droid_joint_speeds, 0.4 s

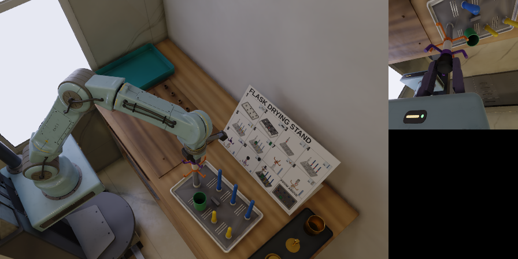R joints 20 35 -34 79 -5 86 101, 487 -364 262, 0 0 -100, -2 -100 0, 30. Torso joints 512. Base. Camera 246 -743 1145, 29 45 -84, 80 -60 -5

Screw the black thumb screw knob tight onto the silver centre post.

[-0.23, 0.06, -0.42, 0.08, 0.21, 0.06, 1.17, 0.99, 0.000, 0.000, 0.000, 0.000]
